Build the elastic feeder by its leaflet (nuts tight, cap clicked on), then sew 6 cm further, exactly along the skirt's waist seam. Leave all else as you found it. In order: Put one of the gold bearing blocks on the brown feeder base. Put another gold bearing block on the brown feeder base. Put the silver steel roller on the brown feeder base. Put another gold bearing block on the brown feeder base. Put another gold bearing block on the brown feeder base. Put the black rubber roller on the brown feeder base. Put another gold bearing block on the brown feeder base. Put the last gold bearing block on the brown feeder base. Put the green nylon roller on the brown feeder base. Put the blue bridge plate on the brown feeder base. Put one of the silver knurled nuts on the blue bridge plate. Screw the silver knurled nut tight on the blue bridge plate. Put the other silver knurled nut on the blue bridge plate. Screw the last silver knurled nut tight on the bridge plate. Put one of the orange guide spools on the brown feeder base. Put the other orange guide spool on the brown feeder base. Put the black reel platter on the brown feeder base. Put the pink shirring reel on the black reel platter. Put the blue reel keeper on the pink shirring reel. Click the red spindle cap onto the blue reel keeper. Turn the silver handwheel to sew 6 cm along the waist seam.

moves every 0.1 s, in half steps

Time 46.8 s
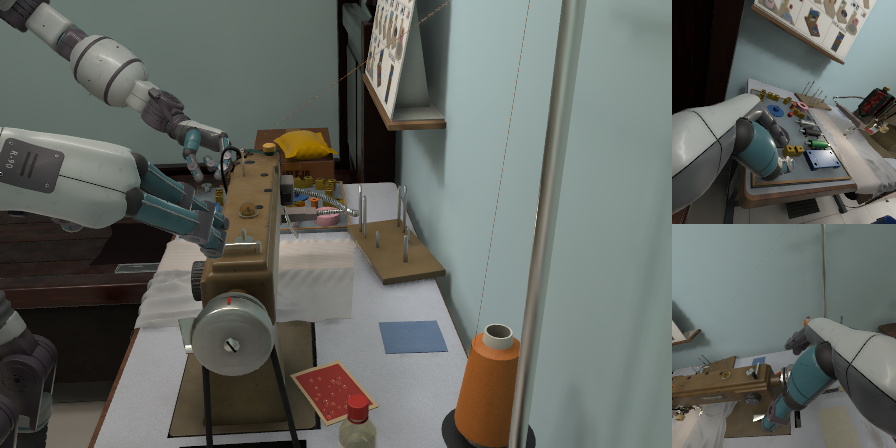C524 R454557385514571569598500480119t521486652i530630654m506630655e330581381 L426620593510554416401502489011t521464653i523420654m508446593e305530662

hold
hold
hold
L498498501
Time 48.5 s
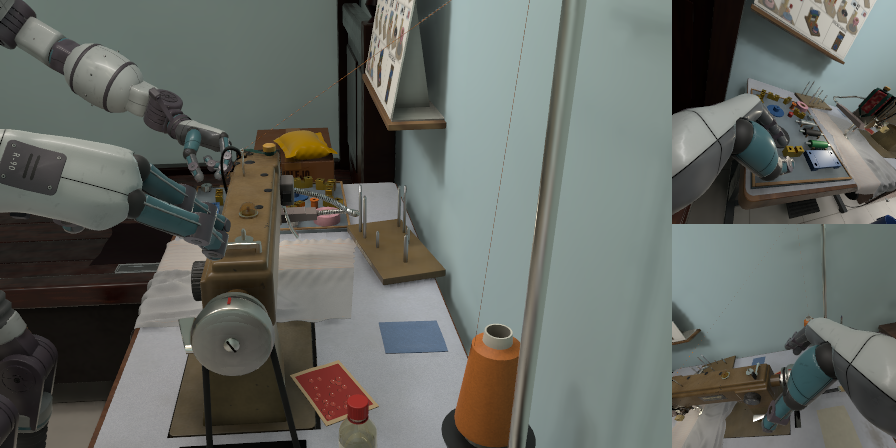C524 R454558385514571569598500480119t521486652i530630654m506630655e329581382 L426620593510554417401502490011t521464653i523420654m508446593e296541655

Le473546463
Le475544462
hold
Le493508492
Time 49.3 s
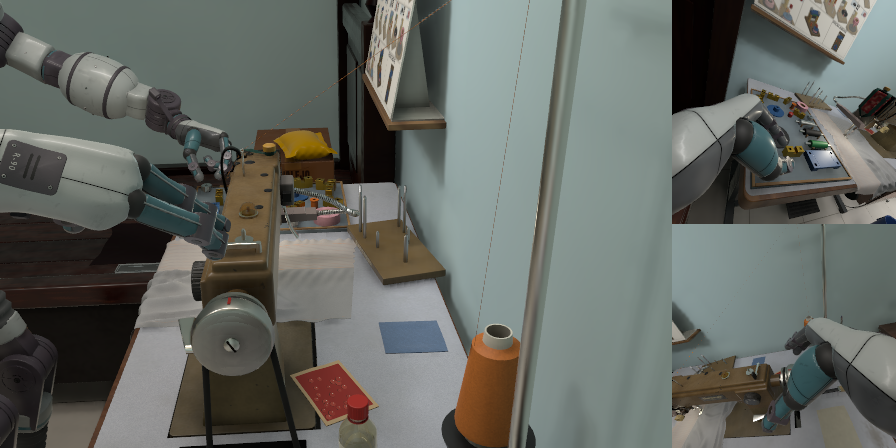C524 R454558385514571569598500480119t521486652i530630654m506630655e329581382 L426619593510554417401502489011t521464653i523420654m508446593e291549648

L505480496500494500500
L512490492500482500500
L519506487500474500500
L516514480500480500500
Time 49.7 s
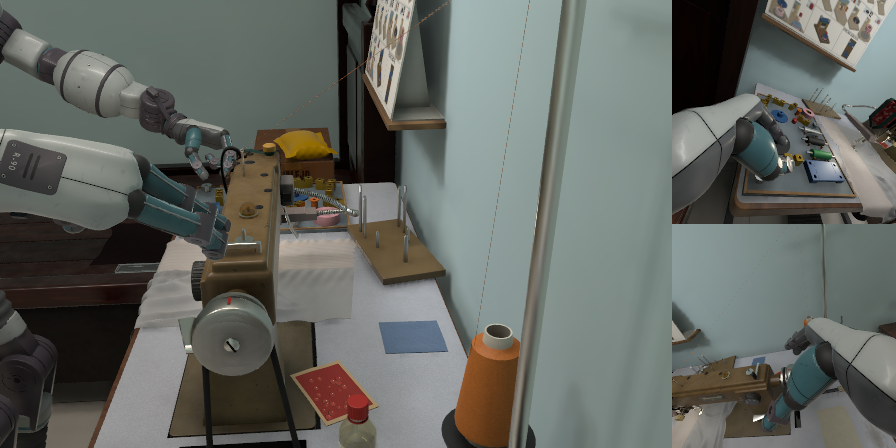C524 R454557385514571569598500480119t521486652i530630654m506630655e330581382 L430618591521554419403502476011t521464653i523420654m508446593e290547649

L511514477502490499500
L508508485
L503502495500498500500
L500500500
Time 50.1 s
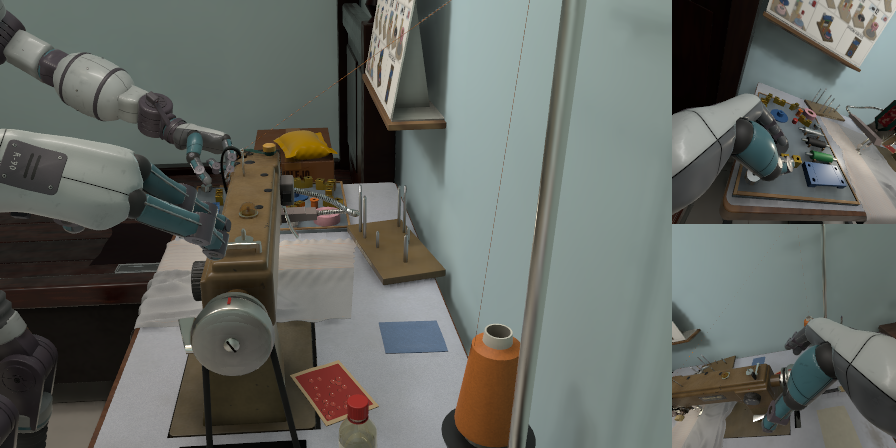C524 R454557385514571569598500480119t521486652i530630654m506630655e330581382 L431620588523555419404502473011t521464653i523420654m508446593e292547649

hold
hold
Le492514488
Le483528474
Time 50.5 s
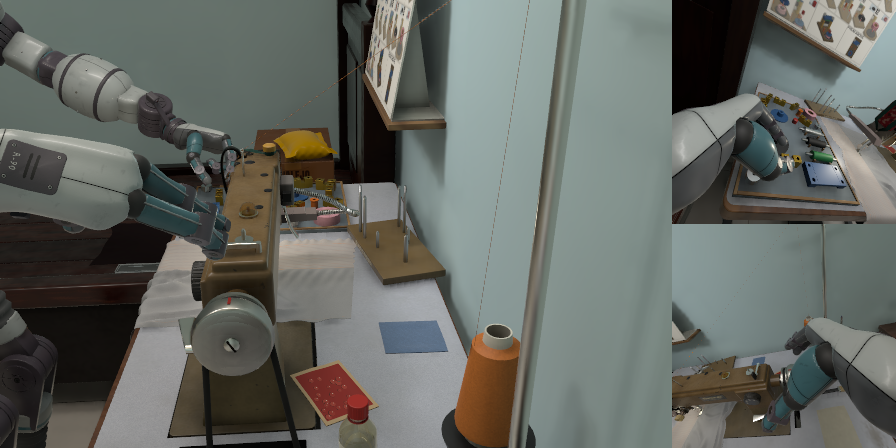C524 R454558385514571569598500480119t521486652i530630654m506630655e330581381 L431620588523554419404501473011t521464653i523420654m508446593e291548648

Le478536465
Le478540459
Le479542454
Le479546448
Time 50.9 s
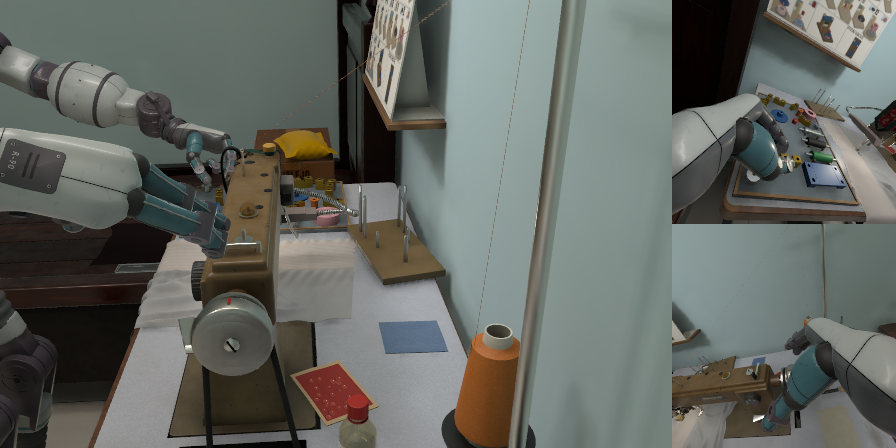C524 R454557385514571569598500480119t521486652i530630654m506630655e330581381 L431619588523554419404502473011t521464653i523420654m508446593e286557640

Le481550443
Le482552439
Le486550437
hold
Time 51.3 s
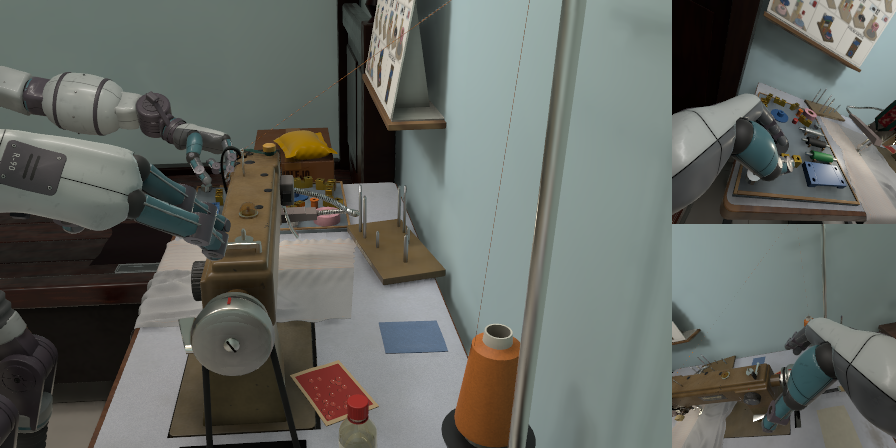C524 R454557385514571569598500480119t521486652i530630654m506630655e330582381 L431620588523554419404502473011t521464653i523420654m508446593e282568627

Le499512484
hold
hold
hold
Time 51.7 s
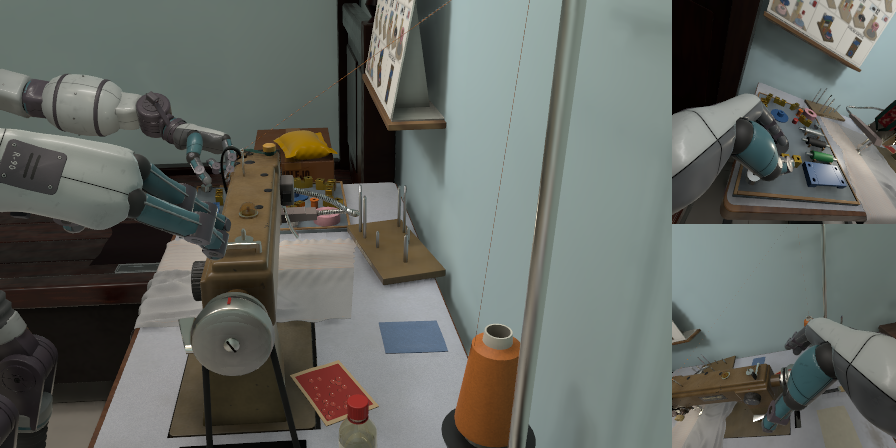C524 R454557385514571569598500480119t521486652i530630654m506630655e330581381 L431620588523554419404502473011t521464653i523420654m508446593e282569624

L503508489
L504514480
L506520475
L506522475
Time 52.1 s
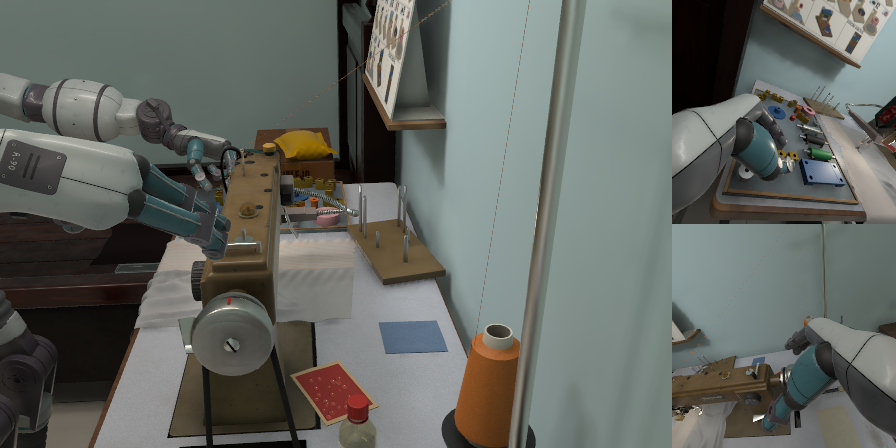C524 R454557385514571569598500480119t521486652i530630654m506630655e330581381 L432623584523554419404502473011t521464653i523420654m508446593e283571623

L504524480
L502520487
L502512493
hold
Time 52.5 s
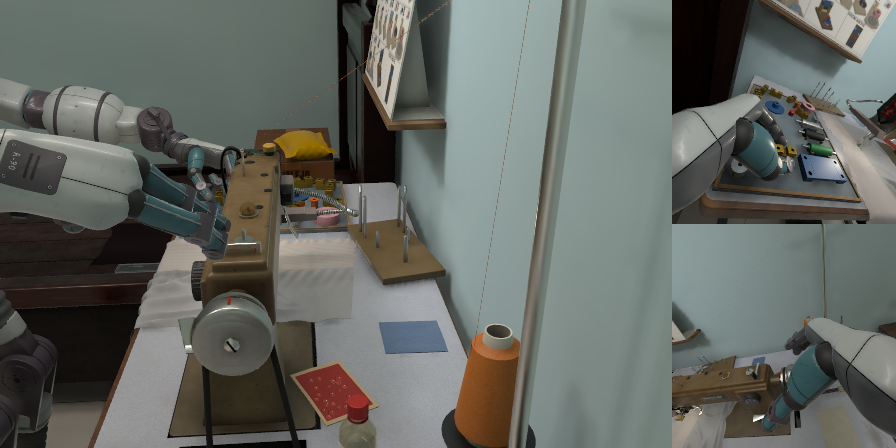C524 R454557385514571569598500480119t521486652i530630654m506630655e330581381 L433627581523554419404502473011t521464653i523420654m508446593e284574620

hold
Lt500498500
Lt500495500i500503500
hold
Lt500496500i500503500
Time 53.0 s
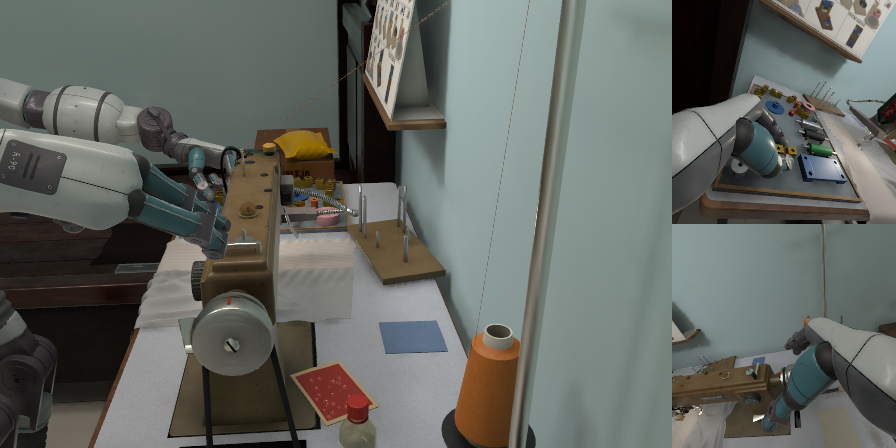C524 R454557385514571569598500480119t521486652i530630654m506630655e330581381 L433626581523554419404502473005t521460653i523422655m508446593e284574620

Lt500496500i500503500
Li500503500
Lt500501500i500504500
Lt500501500i500499500
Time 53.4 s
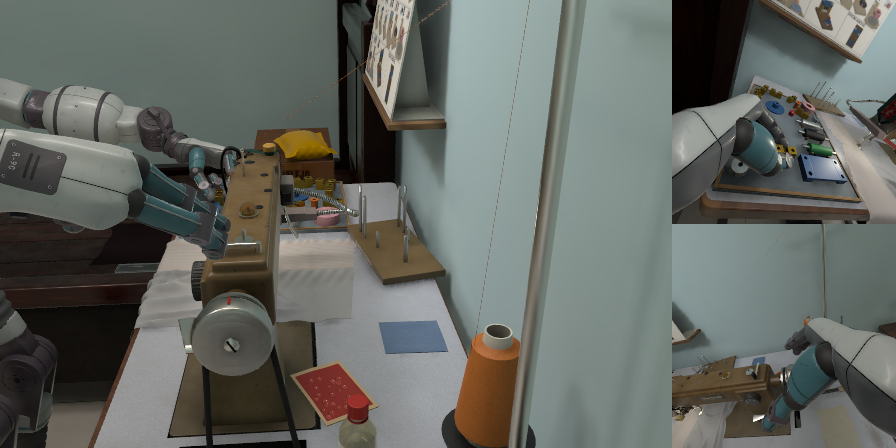C524 R454557385514571569598500480119t521486652i530630654m506630655e330581381 L433626581523554419404502473003t521459653i524425655m508446593e284574620

Lt501494499i501504499m500500498
Lt501488497i502510497m500501496
Lt501485495i502514495
Lm500500496
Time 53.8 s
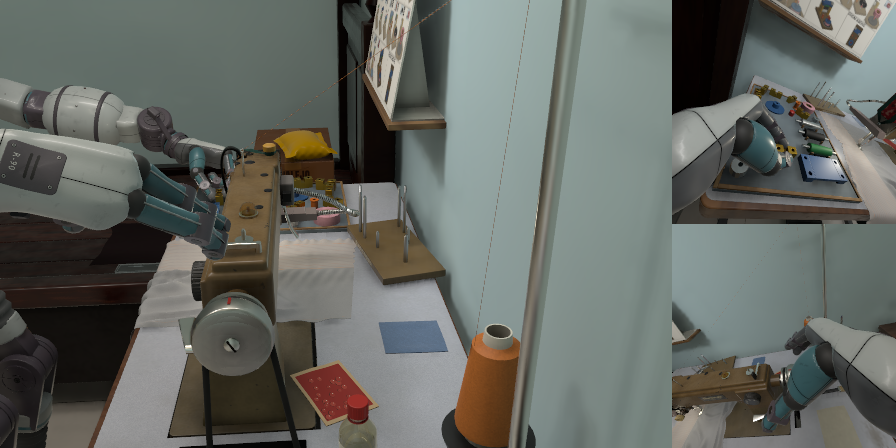C524 R454557385514571569598500480119t521486652i530630654m506630655e330581381 L433626581523554419404502473000t521456653i524427654m508446590e284574620

Lt501486496i502513496m500500496
Lm500500496
Lt502486496m500500496
L500496500m500500496
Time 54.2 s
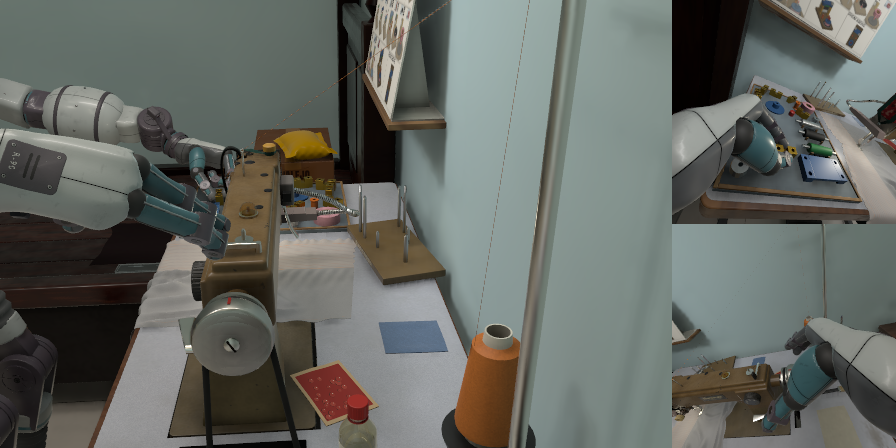C524 R454557385514571569598500480119t521486652i530630654m506630655e330581381 L433626581523554419404502473000t521456653i524427654m509446584e284574620

L506482498
L515464493m500500496
L541452482500498500500
L570448469501496502500
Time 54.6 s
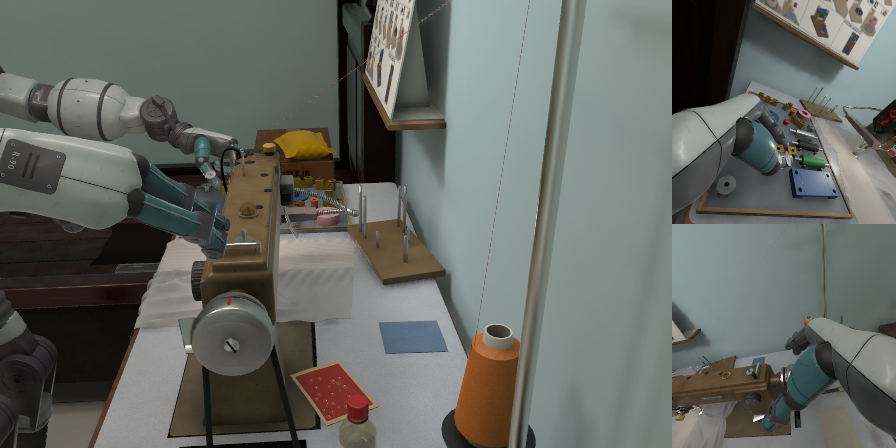C524 R454557385514571569598500480119t521486652i530630654m506630655e330581381 L439618579524554420404501472000t521456653i524427654m509446580e287572624

L597458457501496502500m500498498
L612470450500496500500
L618476448500496500500e606556457
L618478448
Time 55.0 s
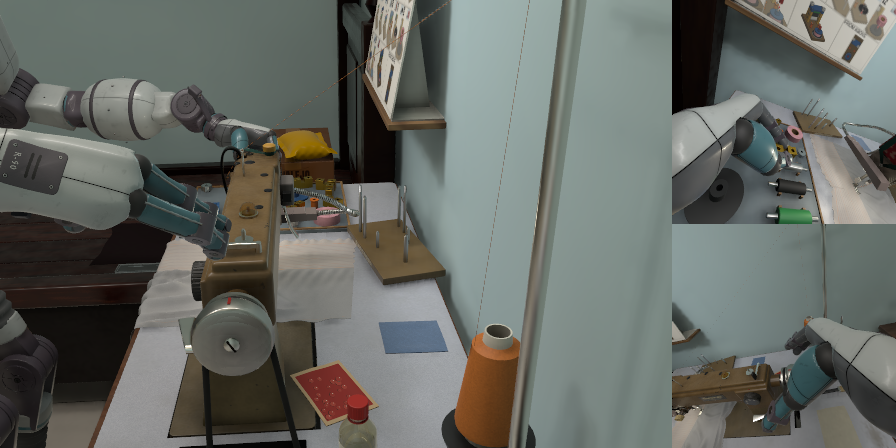C524 R454558385514571569598500480119t521486652i530630654m506630655e330581381 L463612568525554420405500470000t521456653i524427654m509444578e308580621

L616480449500496500500
L614482450
L614484450503496501500
L616482449503494501500
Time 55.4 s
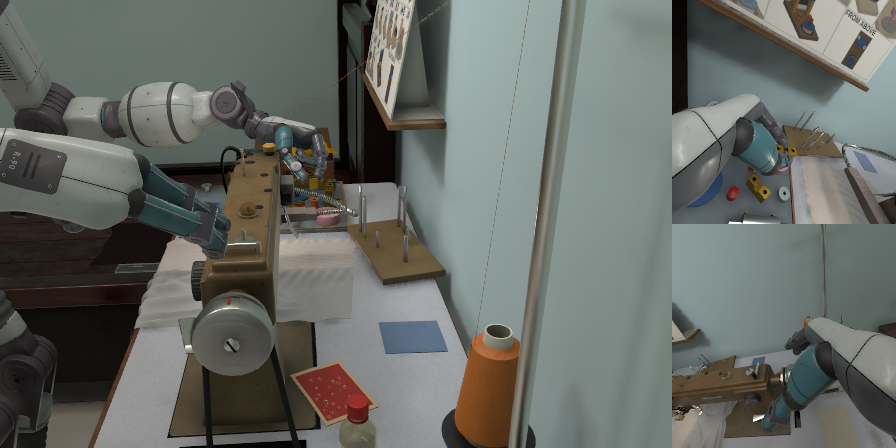C524 R454557385514571569598500480119t521486652i530630654m506630655e330581381 L489608557527555420405500468000t521456653i524427654m509444578e333588610

L618480448
L619480446500494500500
L617478446
L611476446502496499500
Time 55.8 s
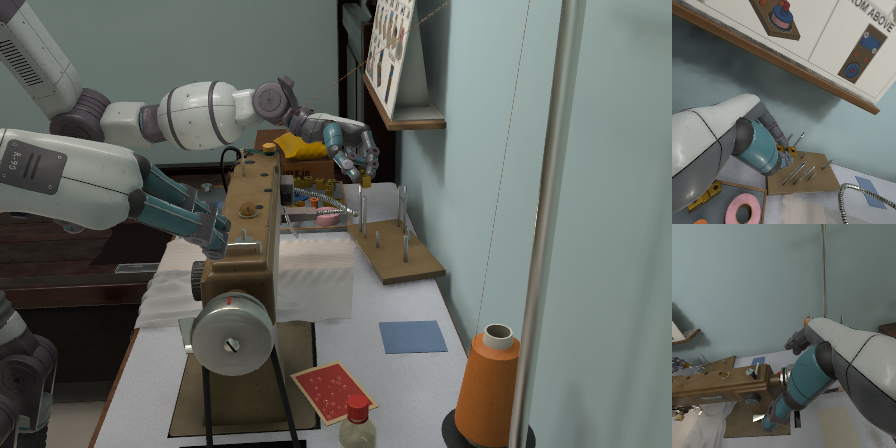C524 R454558385514571569598500480119t521486652i530630654m506630655e330581381 L514603545528554421406499466000t521456653i524427654m509444578e358589597

L595472450502496499500
L574472457
L549482469
L527492480
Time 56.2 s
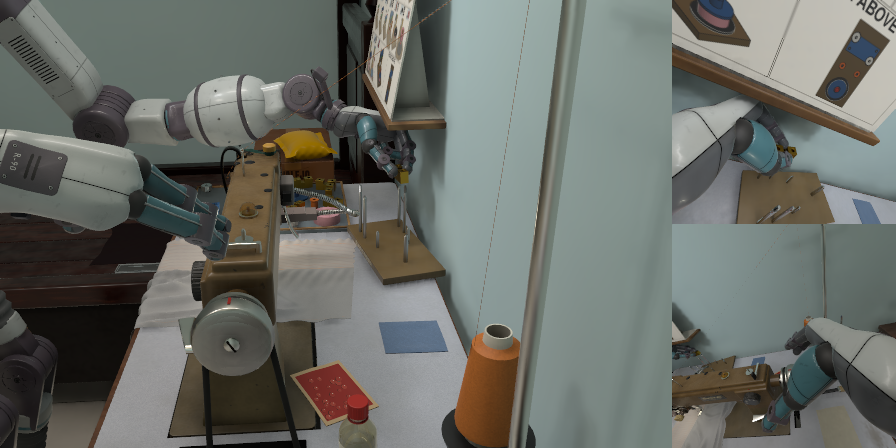C524 R454558385514571569598500480119t521486652i530630654m506630655e330581381 L529598537529555422406499465000t521456653i524427654m509444578e375586587

L510500491
hold
hold
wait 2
L501502502499500504500t504486496
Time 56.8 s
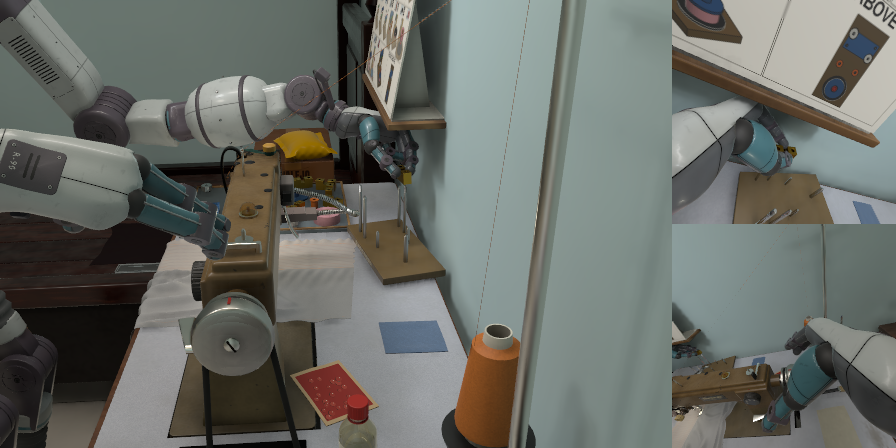C524 R454557385514571569598500480119t521486652i530630654m506630655e330581381 L530598536530555422407500464000t521456653i524427654m509444578e376586586

L499506504
L499508504499500504500
L499510503
L501508502
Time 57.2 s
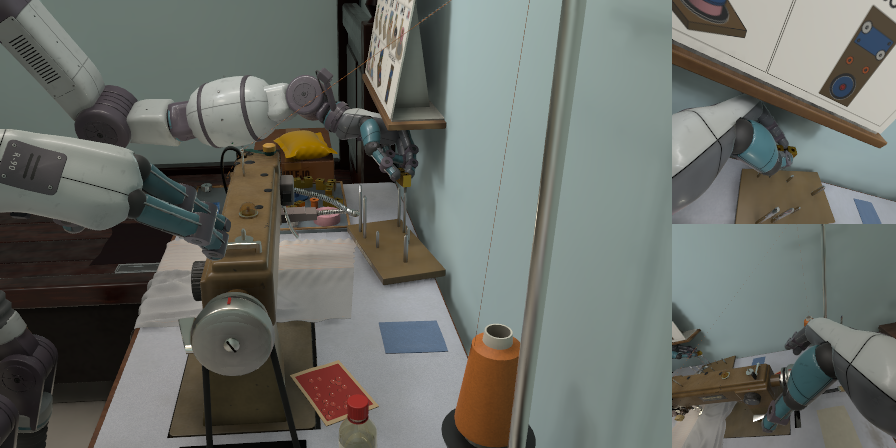C524 R454557385514571569598500480119t521486652i530630654m506630655e330581381 L530600537528555421407496464000t522455653i524427654m509444578e377585586

L501510502
L500510500
L500510500
L500510500
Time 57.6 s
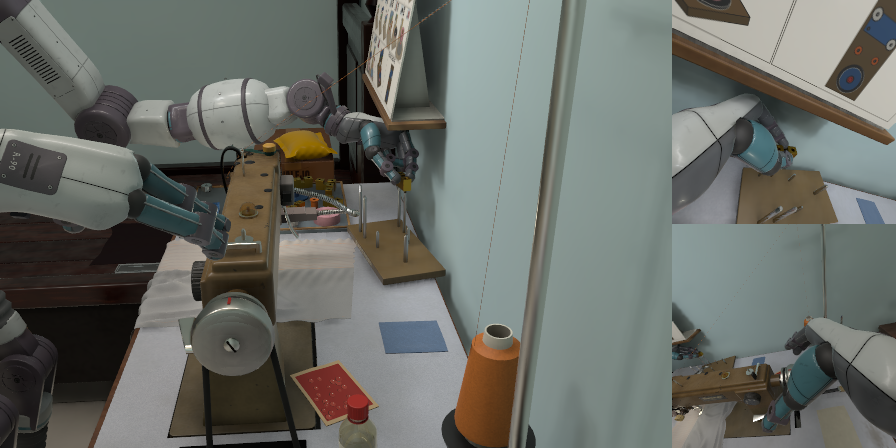C524 R454557385514571569598500480119t521486652i530630654m506630655e330581381 L530602537528555421407497464000t522455653i524427654m509444578e377586586

L500510500
L500508500
L500508500
hold
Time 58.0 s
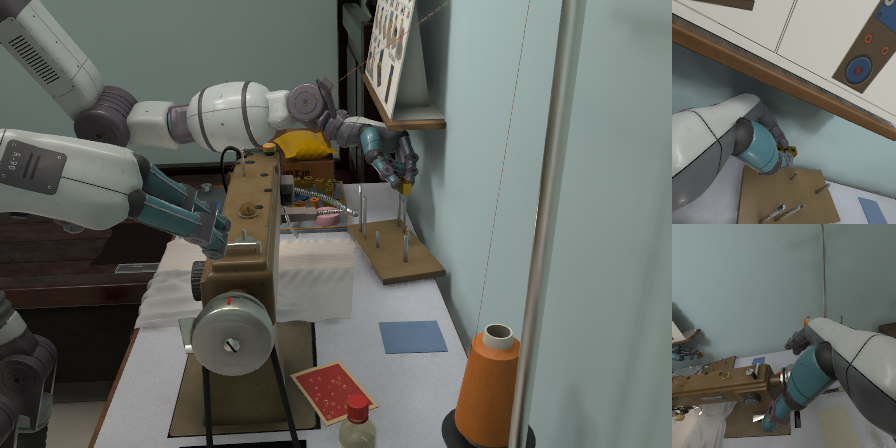C524 R454557385514571569598500480119t521486652i530630654m506630655e330581381 L530604537528555421407496464000t522456653i524427654m509444578e376586586

hold
hold
L498518501
L497536499
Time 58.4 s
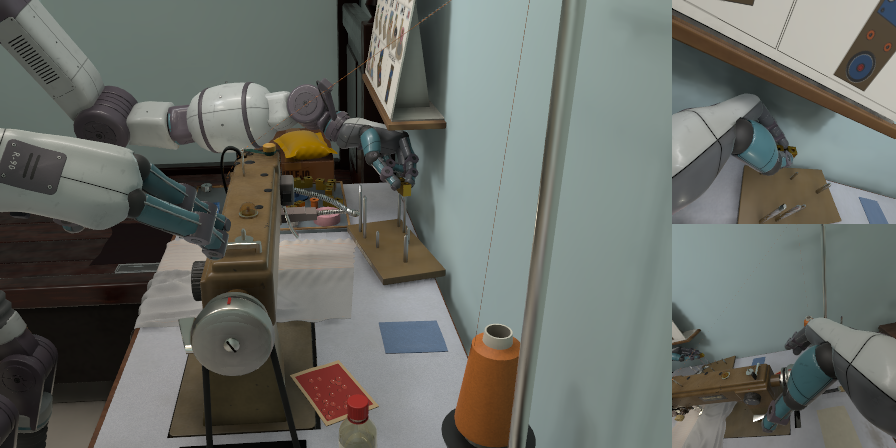C524 R454557385514571569598500480119t521486652i530630654m506630655e330581381 L530606537528555422407497464000t522456653i524427654m509444578e376586586

L498552501
L498554501
L498558501
L498556501
